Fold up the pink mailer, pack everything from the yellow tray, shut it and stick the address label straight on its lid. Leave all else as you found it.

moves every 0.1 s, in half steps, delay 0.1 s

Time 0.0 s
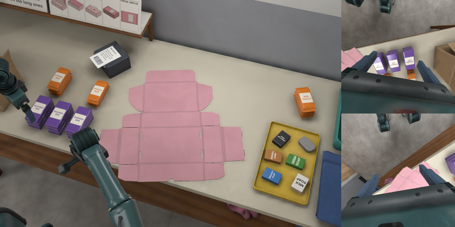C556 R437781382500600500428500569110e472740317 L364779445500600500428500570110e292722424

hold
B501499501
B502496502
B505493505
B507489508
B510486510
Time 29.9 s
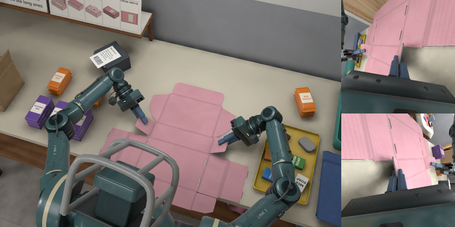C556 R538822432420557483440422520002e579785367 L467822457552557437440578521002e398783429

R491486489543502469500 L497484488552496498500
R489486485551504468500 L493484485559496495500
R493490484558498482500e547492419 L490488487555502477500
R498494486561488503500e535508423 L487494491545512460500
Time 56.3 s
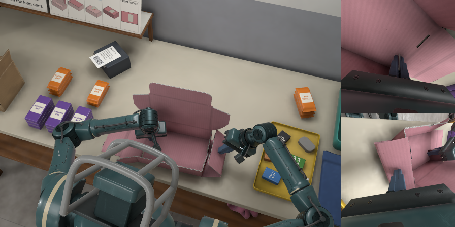C556 R536811419444581515422441521000e595777342 L474827443498597523400499492002e403793427

R589534477494500481500
R572560480491500467500
R537570490491500467500
R507562497493500475500
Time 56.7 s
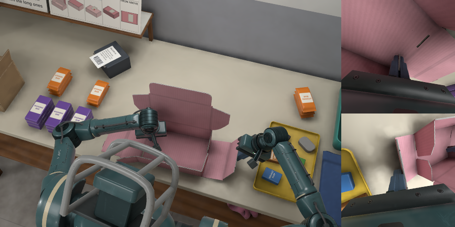C556 R552819415457590512413456523000e597776337 L474827443498597523400499492002e402793427

R496540502495500485500
hold
hold
hold
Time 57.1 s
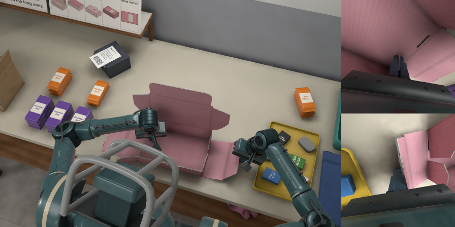C556 R552825414466593510410465524000e596777339 L474827443498597523400499492002e403793427

R497508497
R490514493501502502500
R485510496
R482498504501502506500e500498500
R481484506504500514500e501494497
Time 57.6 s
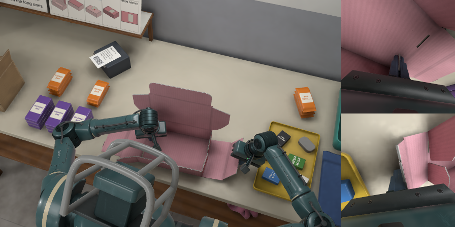C556 R550827413465593510410464525000e596778338 L474827443498597523400499492002e402793427

R482474508506500524500
R476462509509500535500
R466456511512500545500
R457458513514500551500
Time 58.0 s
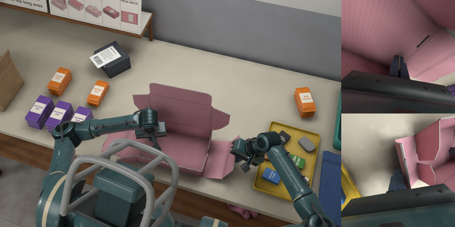C556 R545821415451586514417449523000e596778336 L474827443498597523400499492002e402793427

R452462515514500551517
R458472515511500539500
R466480513508500527532
R476484511505500520500
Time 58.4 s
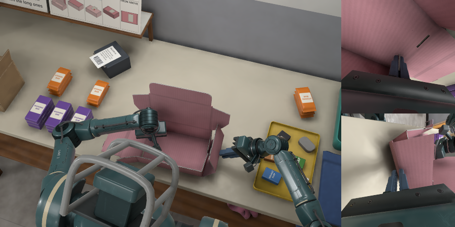C556 R537813417426563522439423517012e596782333 L474827443498597523400499493002e402793427

R482486508502500514532
R484488507503500512500
R483488506503500512533
R480488505502500510500
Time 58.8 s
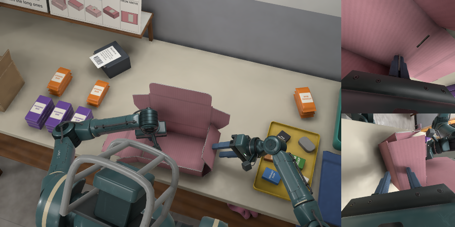C556 R532810419419553524449415514048e596784334 L474827443498597523400499493002e402793427

R476488506501500502500
R462494508494500481500e497480532
R450500512488500459497e493460558
R459508512485500448500
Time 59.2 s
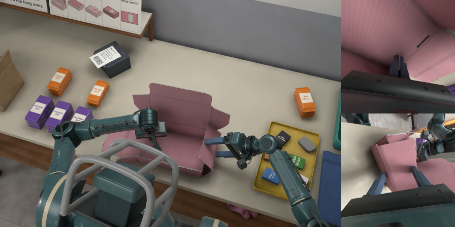C556 R527807420419555523448416515072e595783337 L474827443498597523400499493002e402793427

R477516508484500446497
R492522506484500446500
R498524505485500448497
R502524505489502446500
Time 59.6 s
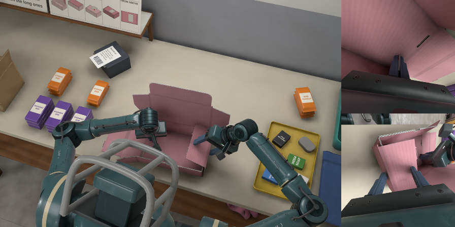C556 R521810421447583515420445522066e591774352 L474827443498597523400499493002e403793427

R505524506494504443497
R507526510503504444500
R510528513511504447497
R516532515522504451500e475474531
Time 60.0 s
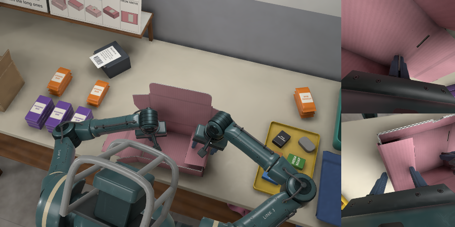C556 R521814422484598513405481526061e584767364 L474827443498597523400499493002e403793427

R519534518532504455497e481482522
R524538515537500457500e489500514
R535546515536498459497e490514511
R541546512525500464500e493514508
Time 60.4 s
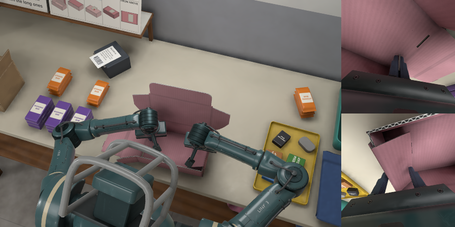C556 R522816425514593535404505526056e580762369 L474827443498597523400500492002e403793427

R543544511515502469497 Le497510499
R538538502503504477500
R536534497
hold
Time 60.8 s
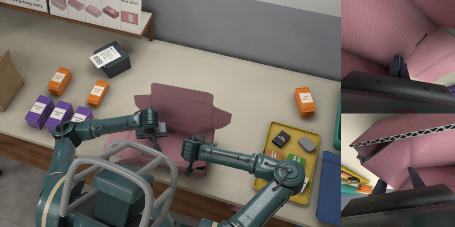C556 R524818427527581552404515525054e579762371 L475827442499597523400500494003e403793427

R529534496489504490497
R529532496489504490497
R527532497489506490497
R526530495491506491497
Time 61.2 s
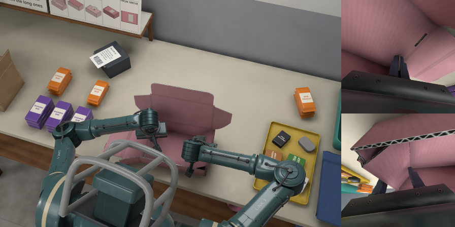C556 R525818427527581552404516525053e579762370 L475827442499597523400500494002e403793427

R526530495491506491497
hold
R524528496490504492497
R524526496491504491497
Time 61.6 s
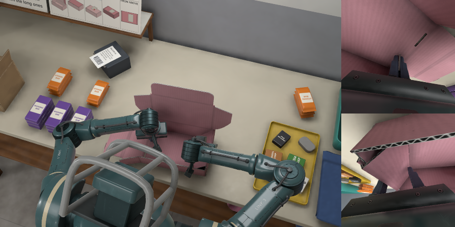C556 R525819427528581551405516526052e579763371 L475827442499597523400500494002e403793427

R524526496492504493497
hold
R523524496492504493497
R521522497492504493497
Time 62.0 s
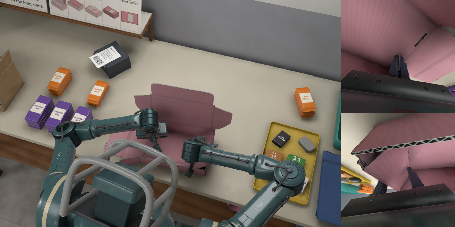C556 R526819427528581551405516526050e579763371 L475827442499597523400500494002e403793427

R521522497492504493497
R521522497492504493497
R521520497492504493497
R519520498493504494497
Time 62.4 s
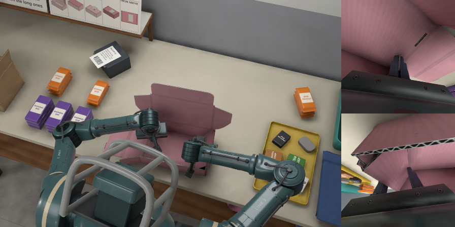C556 R526820427529581551405517526048e579763371 L475827442499597523400500494002e403793427

R519518498493502494497
R519518498495502494497
R516516497495504494497
R516516497496504495497
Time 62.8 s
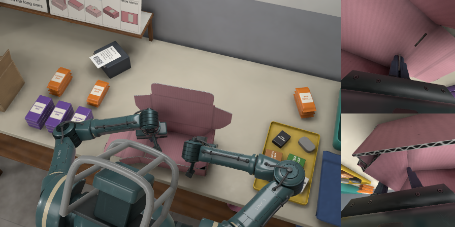C556 R526820427529582550405518525046e579763371 L475827442499597523400500494002e403793427

R516516497494504496497
R514514498496504495497
R514514498495502494497
R514512498496502495497
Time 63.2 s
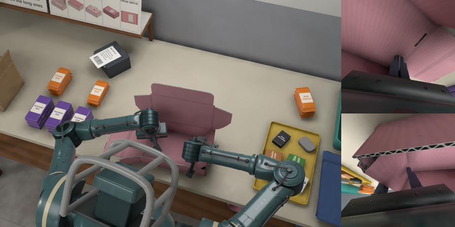C556 R526820427529582550405518526045e579763371 L475827442499597523400500494002e403793427

R513512499496502495497
R513512499496504495497
R513508499496504495490
R511504500497502497490
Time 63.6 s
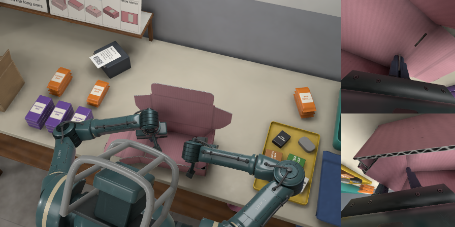C556 R527821427530582549405519526043e579763371 L475827442499597523400500494002e403793427

R508502499497502497490
R506504499496502495490
R504506500496502495490
R504506500498502495490
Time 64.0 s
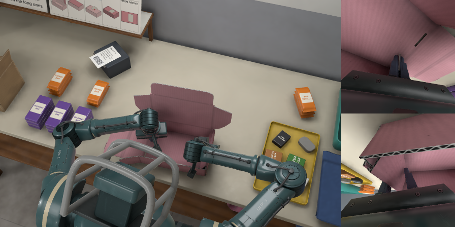C556 R528820426529582549405518526032e580763370 L475827442499597523400500494002e403793427

R503504501498504495490
R501506502498504495490
R499506503498504495490
R499506503498504495490
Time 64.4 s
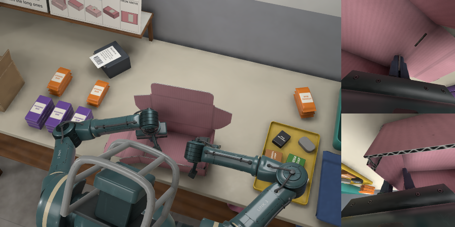C556 R528820426529582549405518526025e580763369 L475827442499597523400500495002e403793427

R499506503497504493490
R497506503497504493490
R494506505498502495491
hold
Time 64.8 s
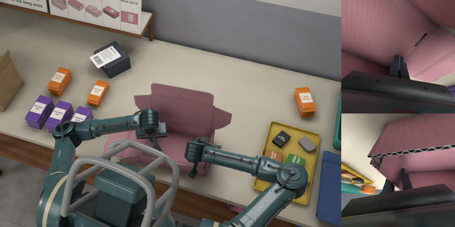C556 R529820426530582549405519526018e580763369 L475827442498597523400500494002e403793427

hold
R495512504498502496497
R495518504
R495528504
R495538504
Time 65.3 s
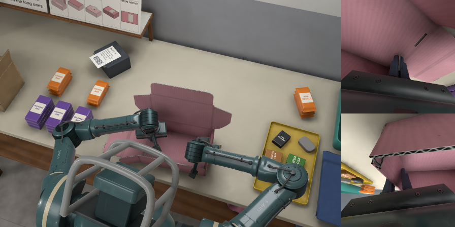C556 R529820426530582549405519526017e580763369 L474827442498597523400500494002e403793427

R495548504497502497500
R495554502
R492552501497502497497
R491550500
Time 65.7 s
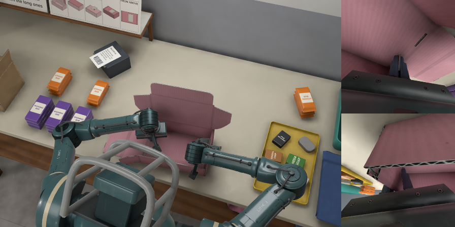C556 R529823427530581550405519526020e580765369 L474827442498597523400500494002e403793427

hold
R492540501
hold
hold
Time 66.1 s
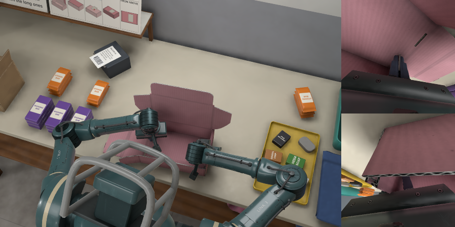C556 R529825426529583548405518525020e580766369 L474827442498597523400500494002e403793427

hold
hold
hold
R493538503500502496515
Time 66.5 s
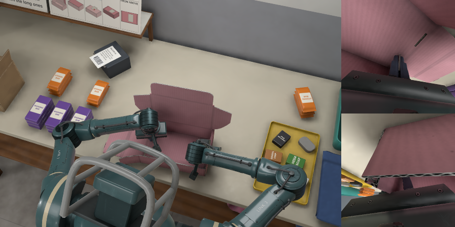C556 R529825426529583548405519526020e580766369 L474827442498597523400500494002e402793427

R493538503500502496507
R493536503
hold
hold
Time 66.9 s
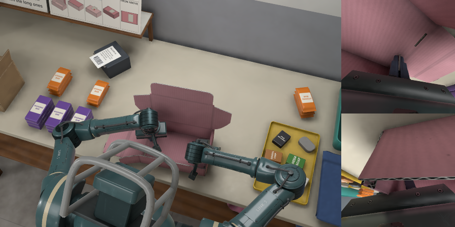C556 R529826426529583547405519525028e580766370 L474827442498597523400500494002e403793427

R497532503
R497534503
hold
hold
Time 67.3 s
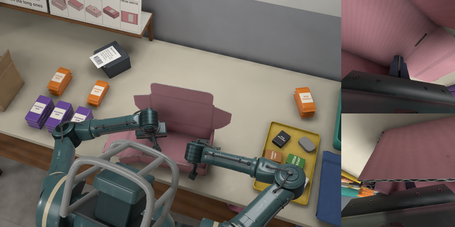C556 R529826426529583547405519525028e580766370 L474827442498597523400500494002e403793427

R497534503505504496500
hold
hold
R495524504505504498504
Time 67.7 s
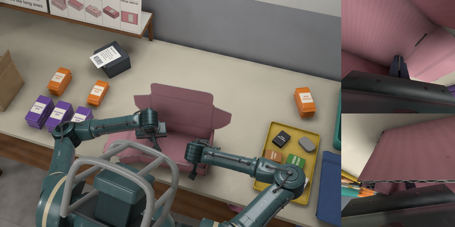C556 R529826426529583547405519525028e580766370 L474827442498597523400500494002e403793427

R495512504
R495496504506502499500
R495480504505502502500
R495458502493504510500e505474496 Le498506496
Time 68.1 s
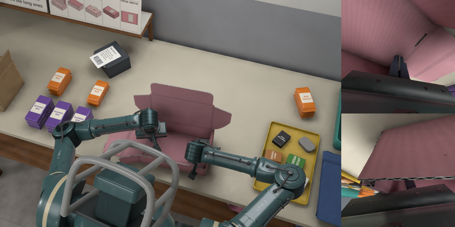C556 R528825426528584547405518525030e580766370 L474827442498597523400500494002e403793427

R495442498480504518500e508464490
R494436496472504526500e508466488
R495438494469504527500
R496446495472504526500
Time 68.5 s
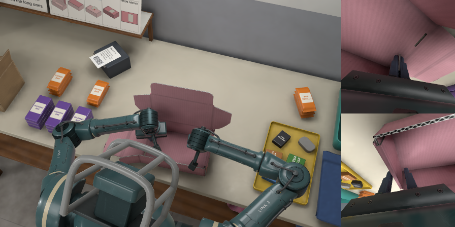C556 R527814426519591536404509526032e581760368 L474827442498597523400500494002e403792427

R494458496479502521500
R497478497487502510500
R497494499
hold
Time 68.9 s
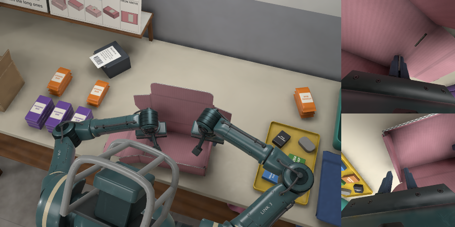C556 R526804424506598520404500528032e581758367 L474827442498597523400500494002e403792427

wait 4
R501504502
hold
hold
hold
R499502503501484502505 L504514498
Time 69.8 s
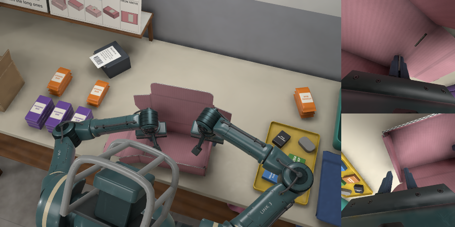C556 R526805424506598520404500528032e581758367 L474827442498597523400500494002e403792427

R495500502503468503507 L509508496496502502500e506492504
R490496502503454503500 L518506492498506501500e514484507
R487494501505444502504 L525506488498508501500e519486507
R487494501505438502500 L525508488498508501500e520494504
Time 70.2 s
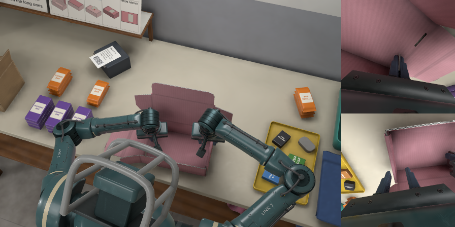C556 R525804424500597522400499508039e583758366 L476827442498597523400499496002e404791428

R487496500506438504504 L522512490
R487498500504440505500 L515512493
R487498500505440502504
R484496499505438502500 L504512498498502501500
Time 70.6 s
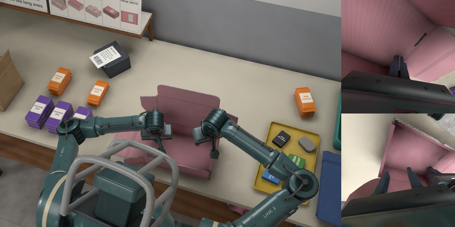C556 R522803424487596524407497463047e585761363 L480827440499597523400499499002e407790428

R483496497506438504504e503508497
R485496496506438504500e503504497
R485498496505440502506
R481504498503440503500
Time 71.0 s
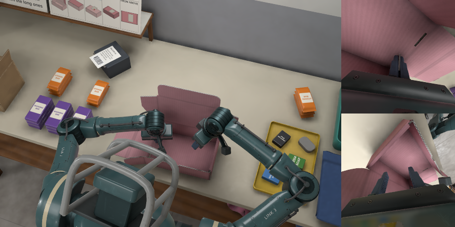C556 R519802424476595520433498426055e585762362 L480827440499597523400499499002e407790428

R474516501503442503512
R460546509503458503500
R450570516503476501510
R452574515
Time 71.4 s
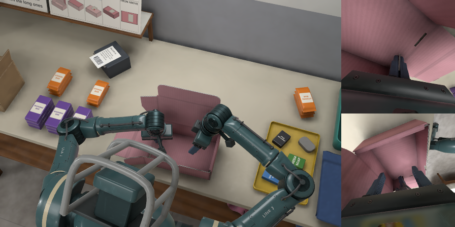C556 R513806424468594511466499406073e583767366 L480827440499597523400499499002e407790428

R462560513
R479534507
hold
hold
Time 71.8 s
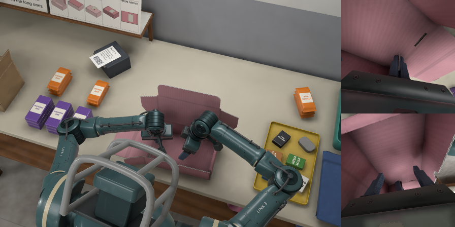C556 R505818426467594510470500405080e578773371 L480827440499597523400499499002e407790428

hold
hold
R501502502
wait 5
R500500500
hold
hold
hold
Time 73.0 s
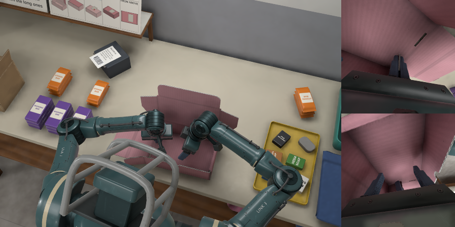C556 R505818426467594510470500405080e578773371 L480827440499597523400499499002e407790428

R502524499500498500500e503504497
R503546497e504514494
R503550497
R502540499
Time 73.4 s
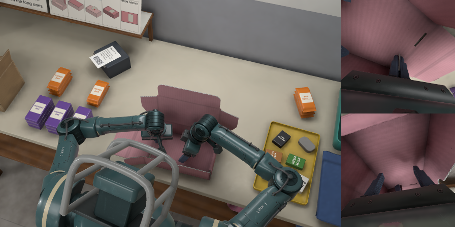C556 R505824426467594510471500404080e578774371 L480827440499597523400499499002e407789428

R501532502
R501526502 L502510499498502501514
R500524500500498500500 L502506499498502501509
L502502499498502501520e500488504
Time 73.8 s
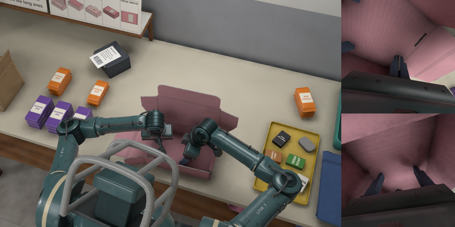C556 R505827426467594510471500404080e578777370 L480827440499597523400499499007e407789428

L504498500e501480506
L504492498e499476507
L499486489500502500500e496474506
L494484476500504500496e491480504
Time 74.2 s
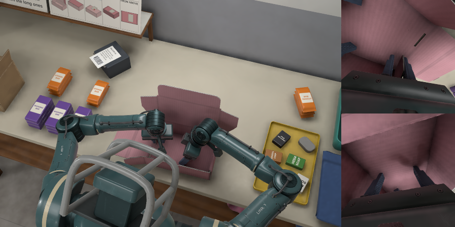C556 R505827426466594510471500404080e579777370 L480826439499598522400499500022e407786429

L483478468499510498500
L471472469498516495487e458480499
L450470492498526490500e419478491
L433472522499534487490e393478478
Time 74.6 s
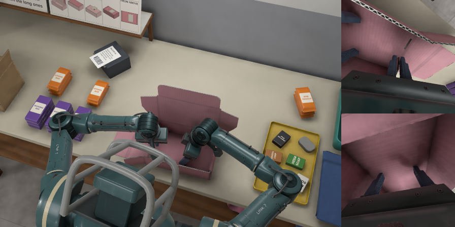C556 R505827426466594510471500404080e579777370 L475821433504598522400502509006e402782430

L423476548509530491500
L429480561521522497500
L449490561528512503500
L473498556527504505500
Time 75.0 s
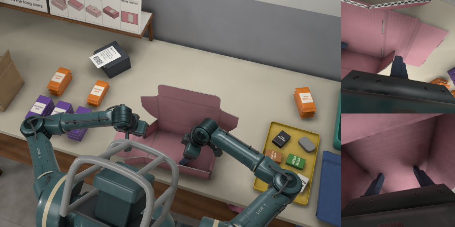C556 R505827426467594510471500404080e579777370 L460816443513595529404505529000e381778424

L512504541513500505500
L543506522495500502500
L558506498474500496500
L556508479462500489500
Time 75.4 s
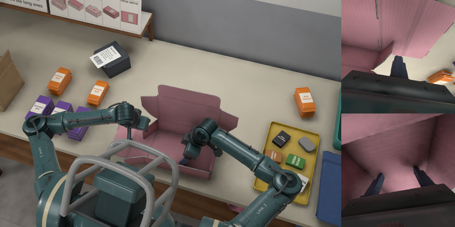C556 R505827426467594510471500404080e579777370 L464816450512594533405501530000e382778425

L557520456464502475500
L558532445476502467500
L565542464498498472500
L573542491519494485500
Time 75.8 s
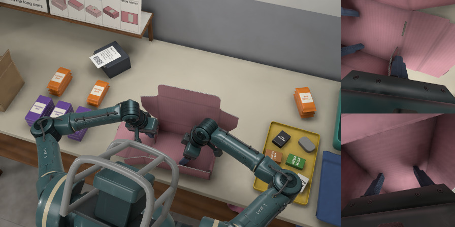C556 R505827426467594510471500404080e579777370 L476821441529595513407524528000e387783426

L568536515528494498500
L553524531527496507500e564502515
L537514534518498511500e552492514
L528514527510498508500
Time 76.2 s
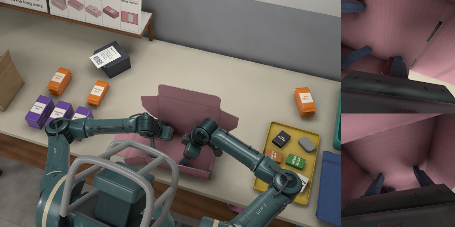C556 R505827426467594510471500404080e579777370 L489826444528591531406519529000e398788427

L516514517
L506512508500500500500
L486502493490502493500
L464490479482504489500
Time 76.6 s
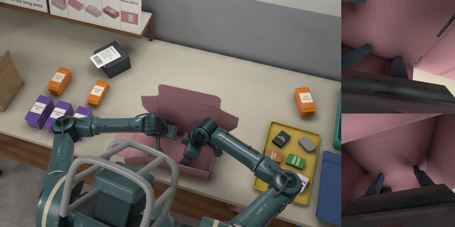C556 R505827426467594510471500404080e579777370 L491827445525591533406515529000e403787429

L436476474474506492500
L418462480471506498500
L410454481473504512500
L410448475478504523500
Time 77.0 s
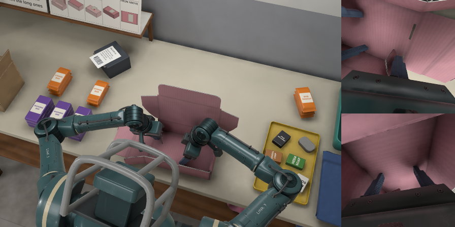C556 R505827426467594510471500404080e579777370 L477821440529594515407524528000e389785426

L417446463484504532500
L422446450488504536500e489448505
L432450437490504535500e496430506
L441456428491502533500e494418505
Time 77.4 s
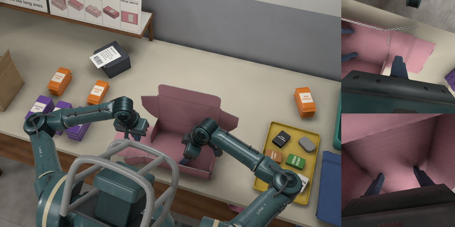C556 R505827426467594510471500404080e579777370 L460809431508600505405506529000e384777425

L469478417493500523500e503426503
L496504409e520458506
L508532411e528496509
L509544423
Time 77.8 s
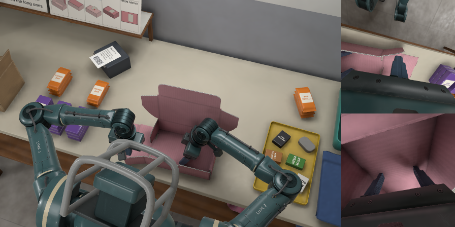C556 R505827426467594510471500404080e579777370 L455807414495600502405495529000e385763426

L505534454498500501500
hold
hold
hold
